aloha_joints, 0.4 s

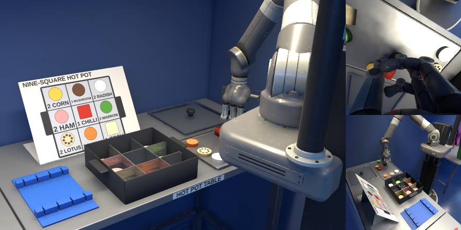R joints 65 51 26 104 -45 40 -128, 441 -370 84, 0 2 -100, -18 98 2, 48, tips 0 -55 187, 30 -26 118, 0 16 190, -30 -25 119. Torso joints 926. Base. Camera -329 878 725, 61 -70 -38, -75 -67 3
[1.134, 0.887, 0.449, 1.811, -0.789, 0.701, -2.240, 0.32, 0.000, -0.055, 0.187, 0.030, -0.026, 0.118, 0.000, 0.016, 0.190, -0.030, -0.025, 0.119, 0.926, 0.000, 0.000, 0.000]

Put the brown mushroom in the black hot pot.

[1.143, 0.869, 0.461, 1.816, -0.785, 0.719, -2.259, 0.22, 0.000, -0.054, 0.187, 0.031, -0.026, 0.118, 0.000, 0.014, 0.190, -0.030, -0.026, 0.120, 0.926, 0.000, 0.000, 0.000]
